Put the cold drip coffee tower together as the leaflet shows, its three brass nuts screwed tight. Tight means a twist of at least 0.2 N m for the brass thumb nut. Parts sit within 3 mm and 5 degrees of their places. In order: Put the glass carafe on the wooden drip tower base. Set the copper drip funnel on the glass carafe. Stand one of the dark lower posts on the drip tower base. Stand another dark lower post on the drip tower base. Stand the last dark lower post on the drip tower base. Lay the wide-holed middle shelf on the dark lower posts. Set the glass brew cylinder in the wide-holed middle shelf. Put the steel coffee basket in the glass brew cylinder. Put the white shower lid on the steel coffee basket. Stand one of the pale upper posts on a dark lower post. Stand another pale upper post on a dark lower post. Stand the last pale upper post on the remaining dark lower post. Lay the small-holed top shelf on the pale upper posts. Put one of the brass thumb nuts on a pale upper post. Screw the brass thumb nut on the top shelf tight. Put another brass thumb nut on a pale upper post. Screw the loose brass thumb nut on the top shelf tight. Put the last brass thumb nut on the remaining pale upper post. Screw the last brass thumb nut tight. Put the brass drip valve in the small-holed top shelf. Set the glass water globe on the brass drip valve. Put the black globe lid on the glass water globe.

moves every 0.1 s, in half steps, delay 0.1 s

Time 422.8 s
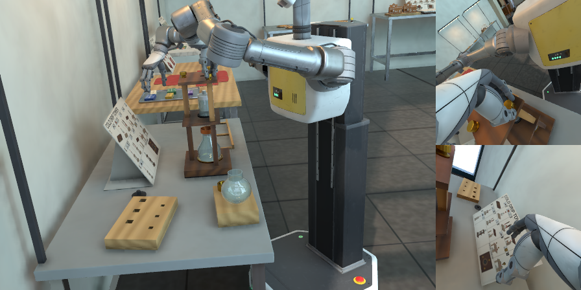C520 R427601719500600500436500423089t510499633i526604635m507604635r489544571e511570790 L488579654500600500452500412020t516468633i526435635m505429636r489453560e507539555

Li500492501m501499500r500501506
L504500499500500500500t500501500i500497500r500501506
Li500500501m501502500r500502505
L504498499500498500500i500501500r500502504
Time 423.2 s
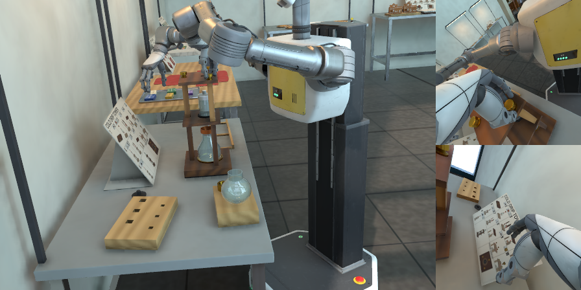C520 R427601719500600500436500423089t510499633i526604635m507604635r489544571e511570790 L488579654500600500456500410030t515472634i526425635m506426635r489455567e508539554

L504498502500488500500t500497501i500504500m501504500
L504498502500480500500i500506500m500505500e510482490
Lt501497500m500505500
L504498499501496501500t501495500i500505500m500505500
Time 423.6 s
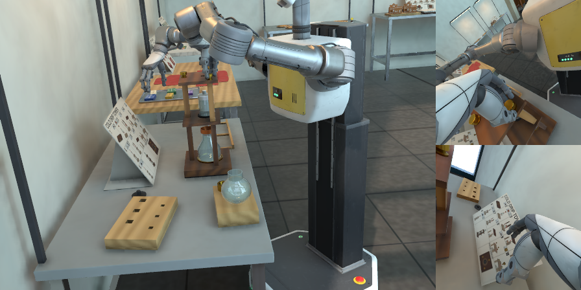C520 R427601719500600500436500423089t510499633i526604635m507604635r489544571e511570790 L488579655500600500463500407024t515470634i526429635m507430635r489457571e509537552

Lt500497500i500506500m500501500
Lt500501500
Lt500501500
Lt501486497i499505498m500507498r500500499
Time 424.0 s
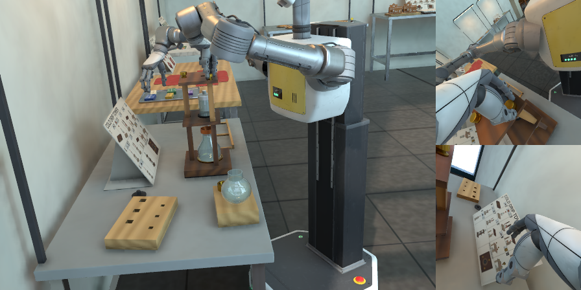C520 R427601719500600500436500423089t510499633i526604635m507604635r489544571e511570790 L488579655500600500465500406020t515469635i526435636m507431636r489457571e509537552

L501502499500506500500t503476493i498508497m499511496r500500497
L501504499500516500500t502478493m499510496
L503504500500532500500t502477492i498510496m499511495r500500497
L503504500499550501500t502475491i498512496m500513495r500500497
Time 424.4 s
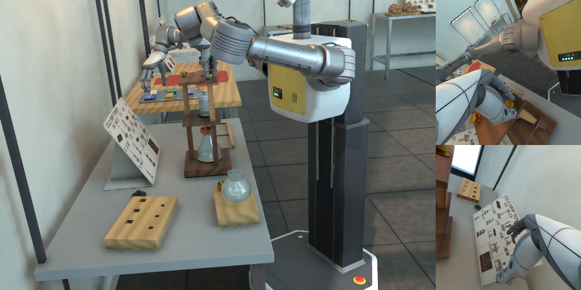C520 R427601719500600500436500423089t510499633i526604635m507604635r489544571e511570790 L488579655500600501460501408017t516467634i525435636m506433635r489457569e508538553

L503504500499566501500t503472490i498514495m500514494r500500497e467534559
L503504500500574500500t503470488i498515494m500515493r500500497
L504504502499572499500t503470488i498513495m500516493r500499497e471522574
L503504503497560500500t502471488i498510496m500518492r500499497
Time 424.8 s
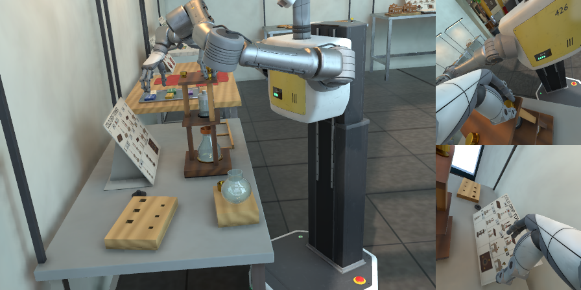C520 R427601719500600500436500423089t510499633i526604635m507604635r489544571e511570790 L488579654499600501425500434014t516465634i525439634m506432635r489457565e502545563

L503502503499536501500t502473489i498505498m500520491r500499497
L503502503t501474490r500499498
Lt501475490
Lt501475489m500521490r500498499
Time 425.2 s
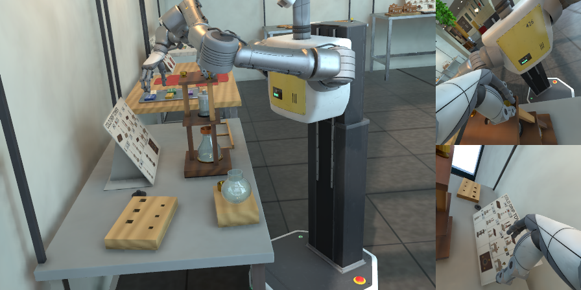C520 R427601719500600500436500423089t510499633i526604635m507604635r489544571e511570790 L488579654500600501410500457010t516463633i524443633m506430636r489455561e500546571

L503502503499500499500t500481493i500503499m500516493r500499499
L503500503499484499500t500493498i500501500m500506498r500501500
L503496503499464501500t500501500i500499500m499500500r500501501
L503496500500440503500m499500500e520478448
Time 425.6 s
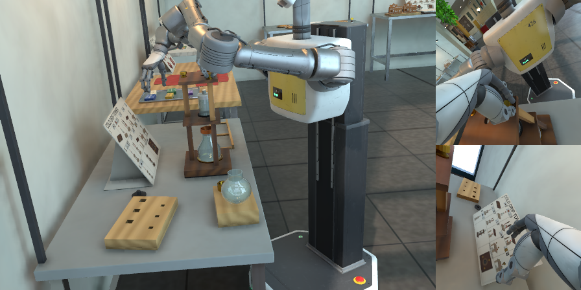C520 R427601719500600500436500423089t510499633i526604635m507604635r489544571e511570790 L488579654501600500412501452010t516463633i525443633m507429636r489454560e500546570

L501498499501424501500t500501500i500498500
L503498497503432500500m500500499
L503498497503450500500t500502500i500496501m500498500e525476457
L503498500503472500500t499506500i500489501m500495499r500501503
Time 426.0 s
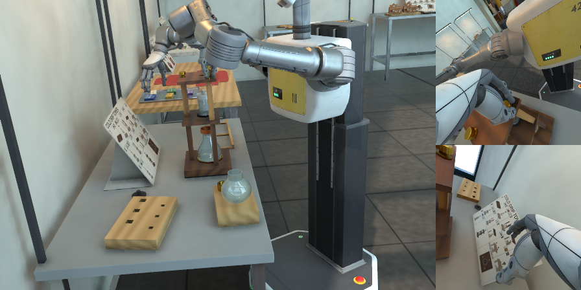C520 R427601719500600500436500423089t510499633i526604635m507604635r489544571e511570790 L488579655500600500444500417014t516465633i525441633m506428636r489455561e505541558

Li501485501m501496499r500501506
L503500500500498500500i501485501m501499499r500501506
Lt500502500i501494501m501502500r500501506
Lt500501501i500500501m500503500
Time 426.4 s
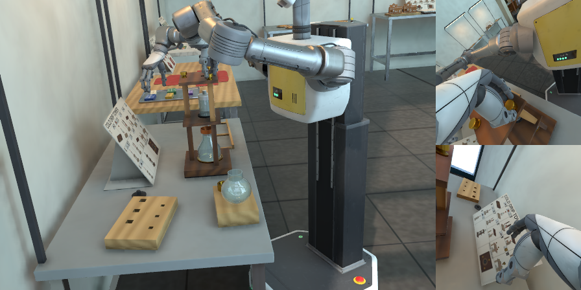C520 R427601719500600500436500423089t510499633i526604635m507604635r489544571e511570790 L488579655500600500455500411029t515471633i525427634m507423635r489456567e508539554

Lr500500503
L503498497500496500500t500498500i500500501m500502500
L501498499500486500500t501495500i500503500m500505500r500500501
L501498499501482501500i500505500
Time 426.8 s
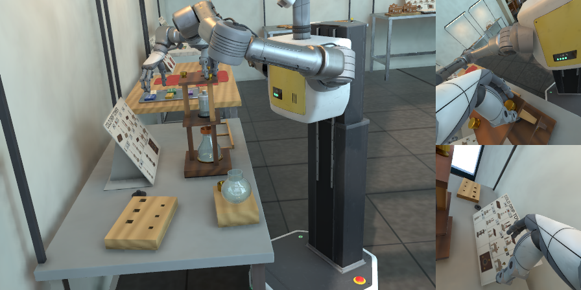C520 R427601719500600500436500423089t510499633i526604635m507604635r489544571e511570790 L488579655500600500456500410029t515471634i525426635m507426635r489456571e508538554

L504498499501488501500i500506500m500505500
L504498499t500502500i500505500m500505500
Li500505500m500501500
Li500506500m500499500
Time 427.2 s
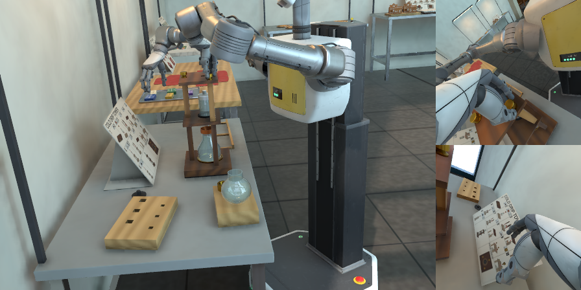C520 R427601719500600500436500423089t510499633i526604635m507604635r489544571e511570790 L488579654500600500464500407021t515469634i526432636m507431636r489457571e509537552

Li500506500
L503500497500504500500t501490498i499504498m500506498r500500499
L503504497500510500500t502482495i498507496m499510496r500500497
L503504500500522500500t501485496i499506497m499508497
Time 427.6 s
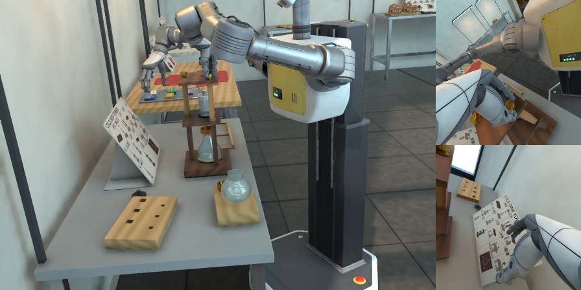C520 R427601719500600500436500423089t510499633i526604635m507604635r489544571e511570790 L488579655500600500462500407020t515470634i526436636m507432635r489457571e509537552

L503504500500538500500t501484495i499508497m500508497r500500497
L501502499500554500500t501481495i499510497m500509497r500500497e472528546
L501502499499568501500t501479493i498511496m500511496r500500497
L503502500499572501500t502476492i497513496m500512495r500500497
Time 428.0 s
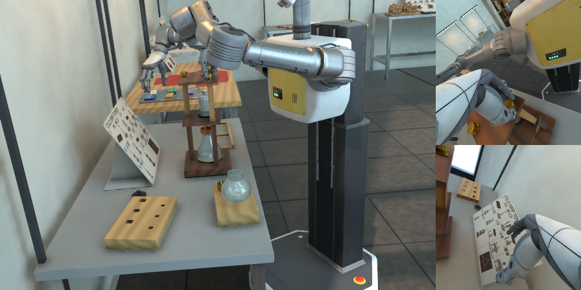C520 R427601719500600500436500423089t510499633i526604635m507604635r489544571e511570790 L488579654500600501440501420016t516467633i526435635m506433635r489456567e505542558

L504502502499566499500t502473490i497515495m500512495r500499497
L506502500499550499500t502472489i497517494r500499497e483508555
L504502499497526500500t502472489i497518493r500499497
L506502497499510501500t502472489
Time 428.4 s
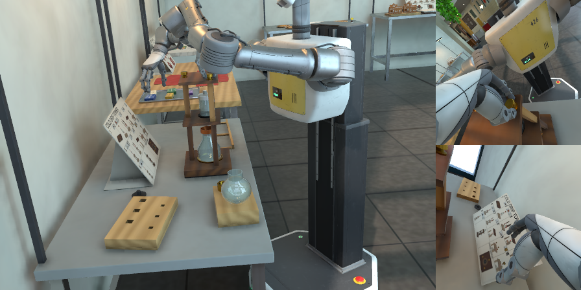C520 R427601719500600500436500423089t510499633i526604635m507604635r489544571e511570790 L488579655500600501411501454016t516467634i526434636m506436634r489456563e500546570

Lt502472489m500509496r500499498
Lt502472489
L504502499500498500500t501479493i497514495m500507497
L504498499500482500500t500493498i499505499m500502499r500500501
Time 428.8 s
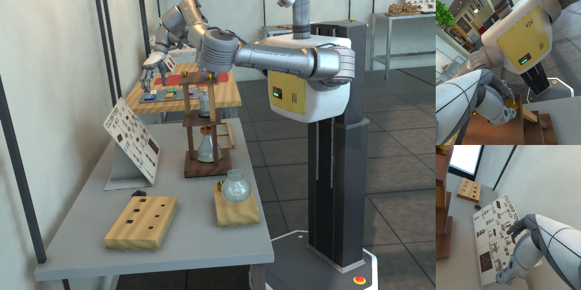C520 R427601719500600500436500423089t510499633i526604635m507604635r489544571e511570790 L488579655500600501409500458015t516467634i526433636m506437634r489455561e500546571

L506496497499464501500t500501500i501500500m501500500r500501501
L504496496499440501500i500499500m500499500
L504496496500424500500e529474434
L506496497501432499500t500499500i499499500m500499500
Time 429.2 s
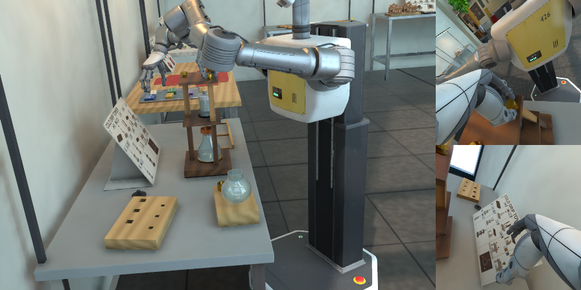C520 R427601719500600500436500423089t510499633i526604635m507604635r489544571e511570790 L488579655499600499424499435019t515470634i527433636m506435635r489455562e502544564

L504498499503450500500t500502499i500497499m500498499
L503498500503472500500t499504500i500494500m500495500r500501503
Li500495500m501494500r500501506
Lt500502500r500501506
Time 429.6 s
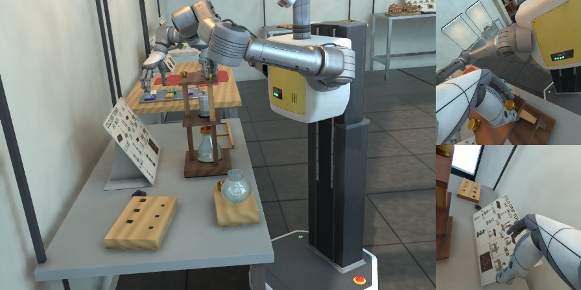C520 R427601719500600500436500423089t510499633i526604635m507604635r489544571e511570790 L488579655500600500453500412024t515471634i526429635m506431634r489456562e507539555

Lt500499500r500500506
L503500497500498500500t500498500i500503499m500501500r500500505
L503500497500488500500t501496501i500506500m500504501r500500503e507488493
L501498499501480501500t501496500m500504500
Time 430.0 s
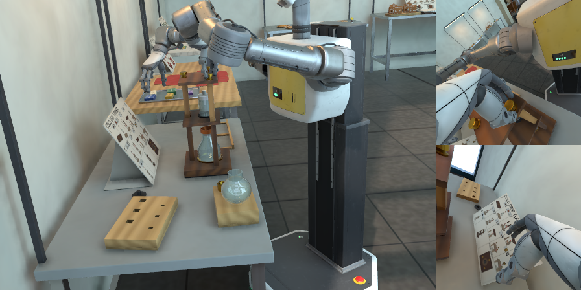C520 R427601719500600500436500423089t510499633i526604635m507604635r489544571e511570790 L488579654500600500454500411029t515472634i526427635m507427635r489457570e507539554

L504498499501486501500t501496500i499504500m500505500
Lt501495500i499506500m500505500
Lt500499500i500506500m500505500
Lt500496499i500503499m500502499
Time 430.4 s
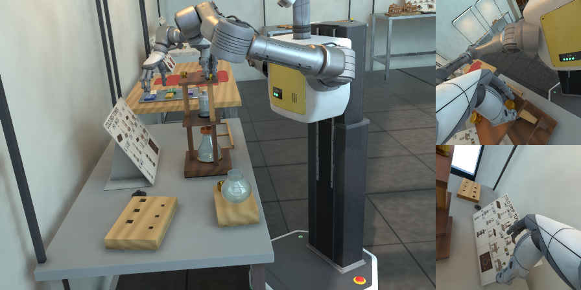C520 R427601719500600500436500423089t510499633i526604635m507604635r489544571e511570790 L488579654500600501463501407020t515469634i526433636m507432636r489457571e509537552

Lt502483495i499507497m500507496r500500498
Lt503471489i497511495m499511494r500500497
L501502499500506500500t503469488i497514495m499514494r500500497
L503504500500516500500t503470488i497515494m499515494r500500497
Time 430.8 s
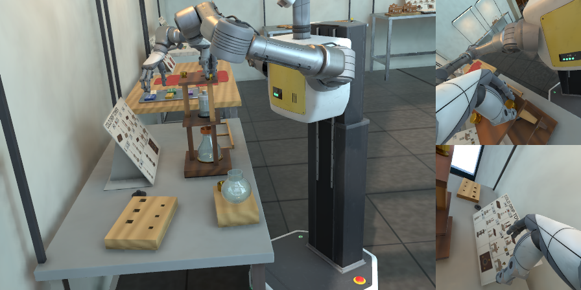C520 R427601719500600500436500423089t510499633i526604635m507604635r489544571e511570790 L488579654500600501463501407017t516467634i526435635m507433635r489457570e509537552

L503504500499532501500t503471489r500500497
L501504499499548501500t503471489i498516494r500500497
L503504500499562499500t503471488r500500497e469530557
L503504500499572499500t503471489r500499497
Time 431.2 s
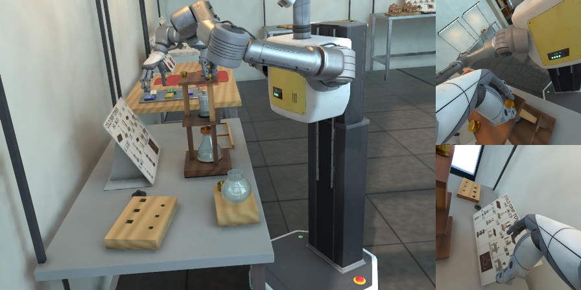C520 R427601719500600500436500423089t510499633i526604635m507604635r489544571e511570790 L488579654499600501443500418015t516466634i526435635m505434635r489457566e505541557

L504504502500570500500t502471488r500499497
L506504500499560501500t502471489m501512495
L504502499497536500500t502471488i496517493m501510495r500499498
Lt502471489i495519493
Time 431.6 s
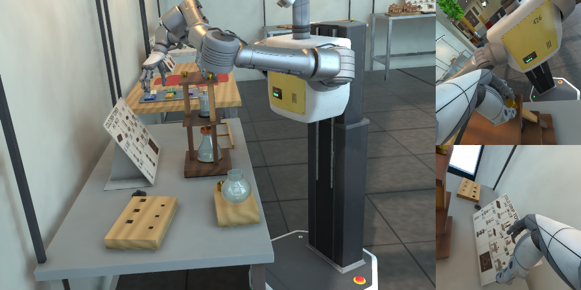C520 R427601719500600500436500423089t510499633i526604635m507604635r489544571e511570790 L487579655500600501412500452014t516466634i527433636m505437634r489456562e500546569

Lt502471488m501507496r500499499
L506502497t502471489r499498499
Lt502471489
Lt502473490i497519493m500507497
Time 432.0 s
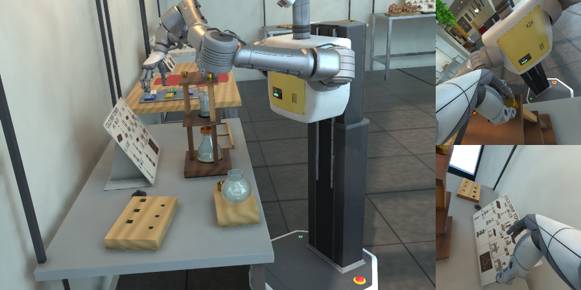C520 R427601719500600500436500423089t510499633i526604635m507604635r489544571e511570790 L488579654500600500410500457015t516466634i526432636m506438634r489454560e500547571

L504500499t501486496i499510497m500503499r500501500
L504498499501502501500t500501500i499500500m501500500
L504496499i499499500m500499500e500492506
Li499499500r501500500
Lt500500499m500499500
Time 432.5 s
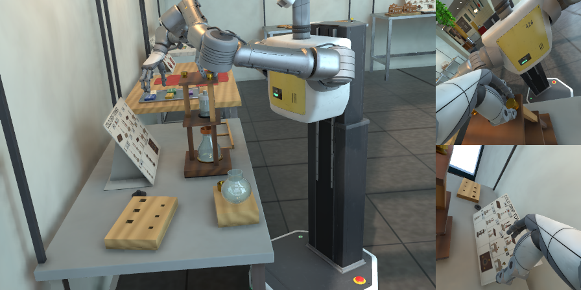C520 R427601719500600500436500423089t510499633i526604635m507604635r489544571e511570790 L487579655500600500409500458019t515468634i526430636m505436634r489454560e500546571

Lt500500499i500499500m500498500
Lt499504500i500495500m500493500r500501501
Lt499508500i500493499m501487500r500502505
Lt498511500i500492499m501486500r500503507
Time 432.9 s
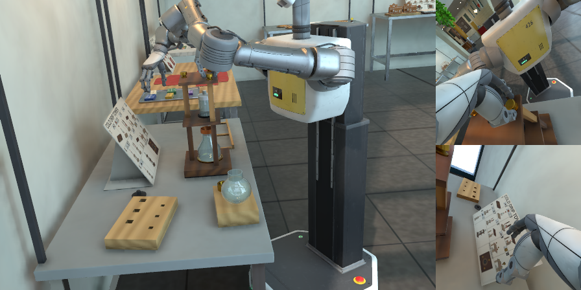C520 R427601719500600500436500423089t510499633i526604635m507604635r489544571e511570790 L488579654500600500409500458025t515471634i525427636m505432634r490455561e500545571

Lt499506500m501492501r500502507
Lt500501500r500500506
L504494499t500501501i500498501m501498501
L504478499t499504500i500495500m500495500
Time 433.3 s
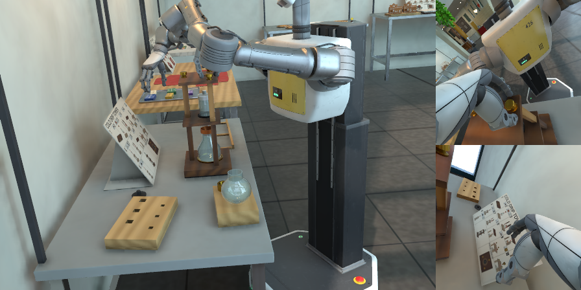C520 R427601719500600500436500423089t510499633i526604635m507604635r489544571e511570790 L488578654500600500409500458041t514478634i526421635m506421635r490457570e500545571

L504462496500498500500t499507500i500493500m500493500r500500501
L510460485500490500500
L519468471500480500500
L527482455500472500500
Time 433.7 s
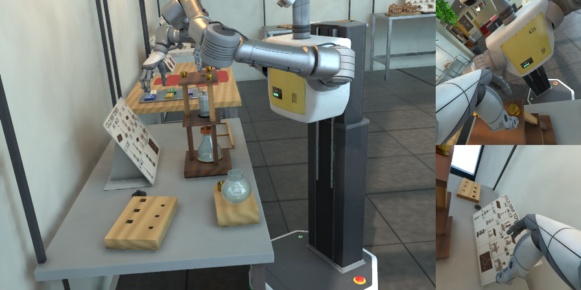C520 R427601719500600500436500423089t510499633i526604635m507604635r489544571e511570790 L489572652500600500412500453054t513484634i526414635m507414635r490456571e501542570

L530496444500468500500e531492419
L528518443500466500500e535500415
L526540443501466499500
L519560438501470499500
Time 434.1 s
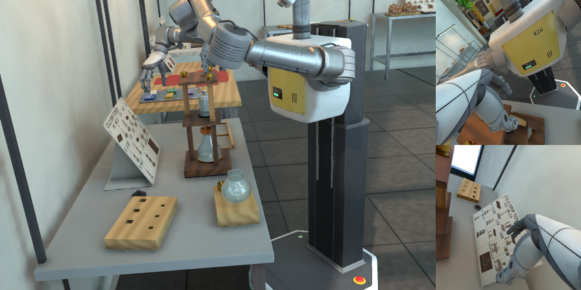C520 R427601719500600500436500423089t510499633i526604635m507604635r489544571e511570790 L494573641499600500425499433055t513485634i526414635m507414635r490456571e507540553

L513576430500474500500
L509586422500478500500e545552416
L505588418500482500500e549554421
L502590418500486500500e549554432
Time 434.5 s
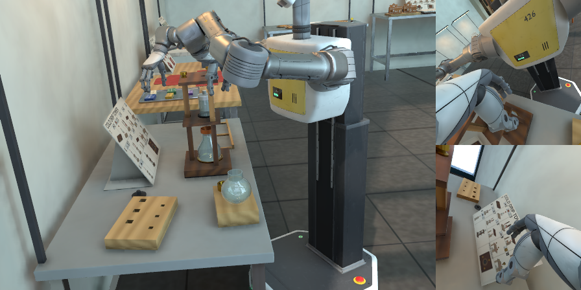C520 R427601719500600500436500423089t510499633i526604635m507604635r489544571e511570790 L496590626499600500439500420055t513485634i526414635m507414635r490456571e516550534

L501590419500488500500
L498590419500488500500
L498594422500490500500
L496598426500492500500e545554460
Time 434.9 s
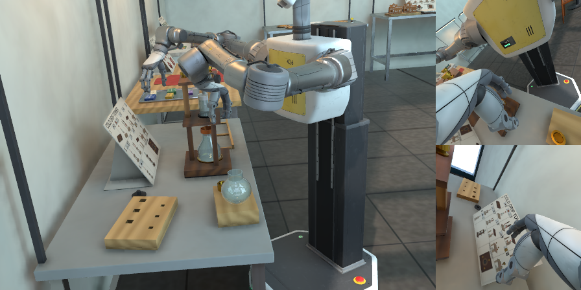C520 R427601719500600500436500423089t510499633i526604635m507604635r489544571e511571790 L495611608500600501447501415055t513485634i526414635m507414635r490456571e528563519

L496600432499492501500
L497602442499494501500
L499602452499496501500
L500594465
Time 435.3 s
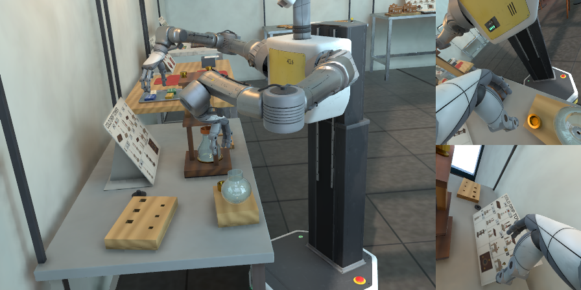C520 R427601719500600500436500423089t510499633i526604635m507604635r489544571e511570790 L494633594500600501452501412055t513485634i526414635m507414635r490456571e538575512

L501582480e508542500
L502562493
L503544497
L503524500
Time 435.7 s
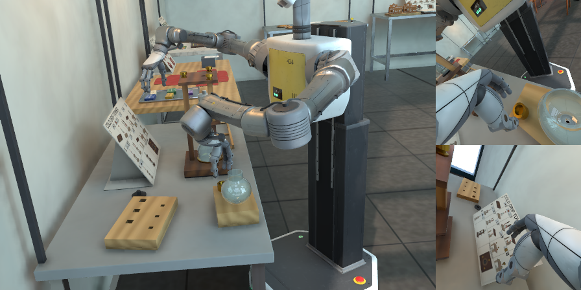C520 R427601719500600500436500423089t510499633i526604635m507604635r489544571e511570790 L494650591500600501452501412055t513485634i526414635m507414635r490456571e541585511

hold
hold
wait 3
L501498499
hold
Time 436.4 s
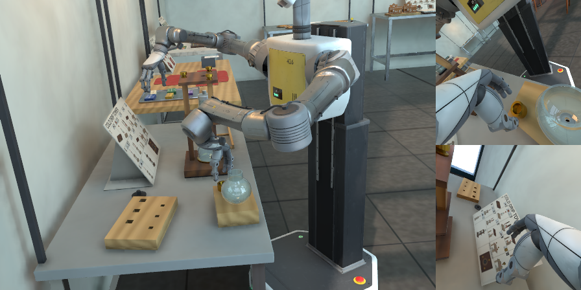C520 R427601719500600500436500423089t510499633i526604635m507604635r489544571e511570790 L494652591500600500452500412055t513485634i526414635m507414635r490456571e541587511

hold
L503502500
L503516500
L504530502499500499500
L504536502
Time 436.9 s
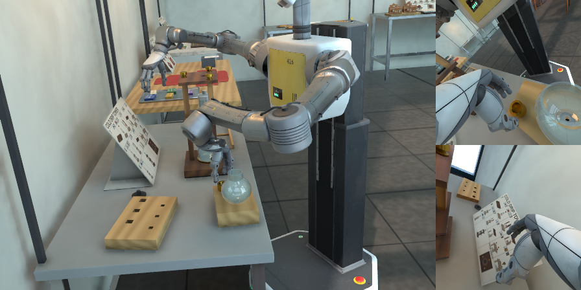C520 R427601719500600500436500423089t510499633i526604635m507604635r489544571e511570790 L494654591500600500452500412055t513485634i526414635m507414635r490456571e541588511

L503532500
L503524500
L503516500
L501508499
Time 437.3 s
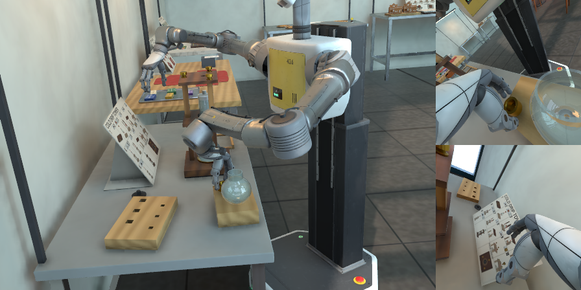C520 R427601719500600500436500423089t510499633i526604635m507604635r489544571e511570790 L494660591501600500452500412055t513485634i526414635m507414635r490456571e540592513

L501502499
hold
hold
L504502499t501496500i500503500m500503500
L504504499t501494500i500505500m500505500
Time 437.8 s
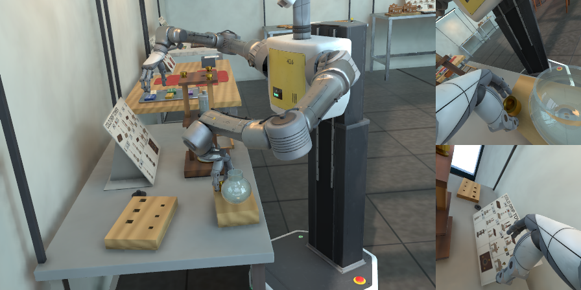C520 R427601719500600500436500423089t510499633i526604635m507604635r489544571e511570790 L494661591500600500452500412055t513485634i526414635m507414635r490456571e540593513

L503504500i500505500
Lt501496500i500505500m500505500
Lt501497500i500505500m500505500
Lt500497500i500505500m500505500
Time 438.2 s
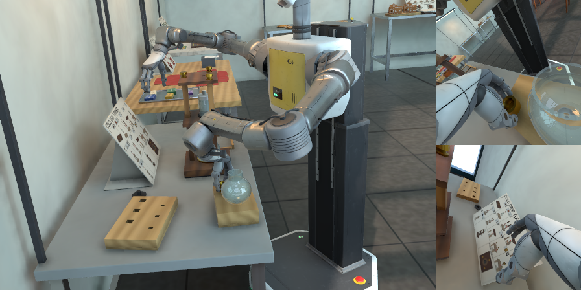C520 R427601719500600500436500423089t510499633i526604635m507604635r489544571e511570790 L494662591500600500452500412042t514479634i526420635m506420635r490456571e541594513

Lt500497500i500505500m500505500
Lt501497500i500505500m500505500
Lt501496500i500505500m500505500
Lt500499500i500501500m501500500
Lt500491499i499504499m500503499r500500499
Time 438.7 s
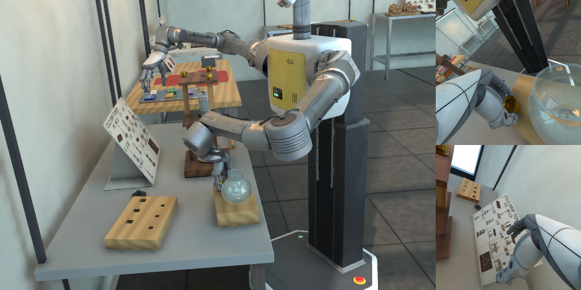C520 R427601719500600500436500423089t510499633i526604635m507604635r489544571e511570790 L494662591500600500452500412035t514477634i526425636m507426636r490456571e541594513

Lt501483496i499507498m500507497r500500497
L504494499t502478494i499510497m499510496
L503488500t502480494r500500497
L503476500t502479495i499512497m500511497r500500497
L503464500t501479495r500500497e496474496
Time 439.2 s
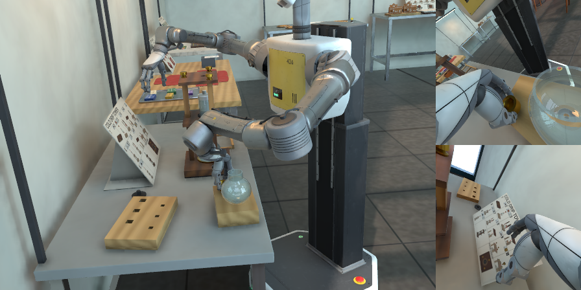C520 R427601719500600500436500423089t510499633i526604635m507604635r489544571e511570790 L494661591500600500452500412032t515474634i526426635m506426635r490456567e541593513

L501450499t501479495i498512497r500500497
L501444499t502479494r500499497
L501450499t502479494r500499497
L503462500t502479494m499510496r500499497
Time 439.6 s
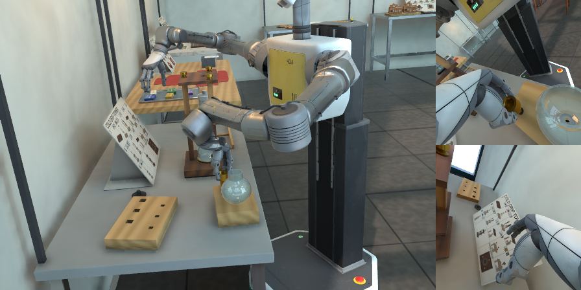C520 R427601719500600500436500423089t510499633i526604635m507604635r489544571e511570790 L494651591500600500452500412032t514475634i526426635m507427635r490456564e540587511

L503478500t502479494
L503490500t502479494r499499498
Lt502479494
Lt502479494r499498499
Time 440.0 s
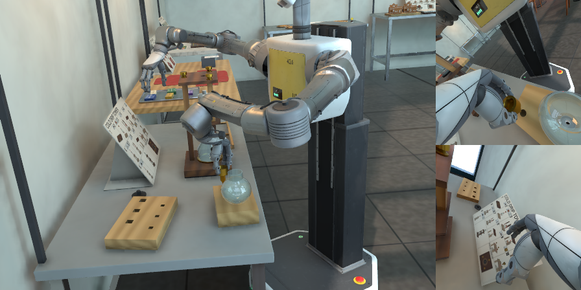C520 R427601719500600500436500423089t510499633i526604635m507604635r489544571e511570790 L494647591500600500452500412031t514474634i525426635m506427635r489455561e540585511

L503494500t502479494
L500476503t501479494r500499500
L497452508t501479494
L495432518t501479494
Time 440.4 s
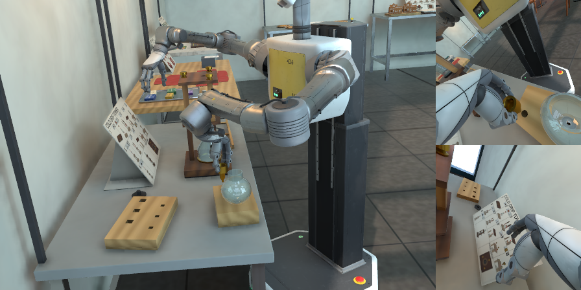C520 R427601719500600500436500423089t510499633i526604635m507604635r489544571e511570790 L494644592500600500452500412031t514475634i525426635m506427635r488453560e540584511

L492418529t501479494e474454511
L486406541t501479494e463446522
L482396550t501479494e455444528
L480394555t501479494e452442537
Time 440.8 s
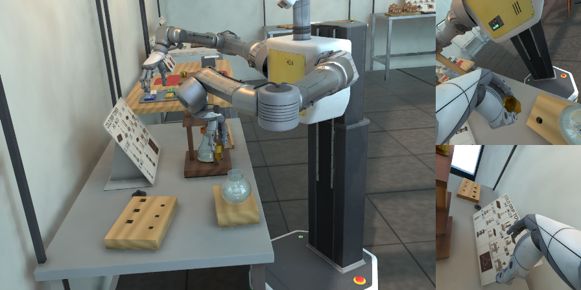C520 R427601719500600500436500423089t510499633i526604635m507604635r489544571e511571790 L491625599500600500452500412031t514474634i525426635m506427635r489453560e535574514

L481396559t501479494e452442543
L480396560t501479494e453442547
L483398563t501479494e455442551
L483400566t501479494
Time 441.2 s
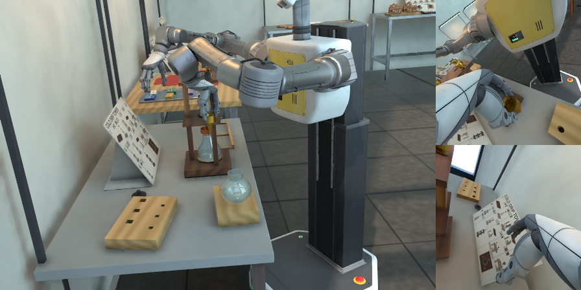C520 R427601719500600500436500423089t510499633i526604635m507604635r489544571e511571790 L486603612500600499452500412031t514474634i525426635m506427635r489453560e525561522

L483400569t501479494
L484402570t501479494
L487406573t501479494e464444567
L489410579t501479494e468442571
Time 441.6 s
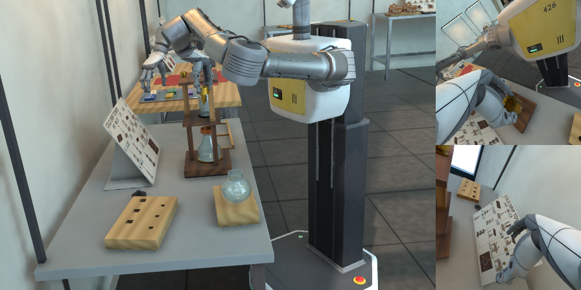C520 R427601719500600500436500423089t510499633i526604635m507604635r489544571e511571790 L482582627501600499452500412031t514474634i525426635m506427635r489453560e516549535

L491412583t501479494e469442581
L493418589t501479494e472448587
L497426593t501479494e475452590
L502444595503500500500t501479494e478460590
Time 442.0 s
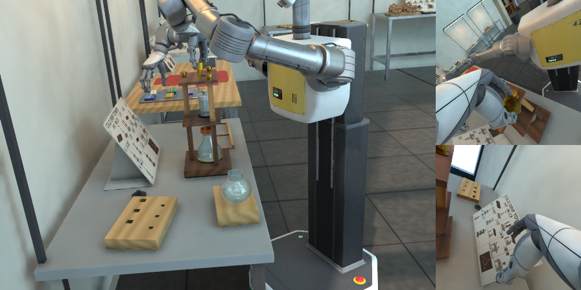C520 R427601719500600500436500423089t510499633i526604635m507604635r489544571e511570790 L479564646501600499452500412031t514474634i525426635m506427635r489453560e509536552

L505462592t501479494
L506486582t500479495
L506506574t500479495
L507520557t500479494
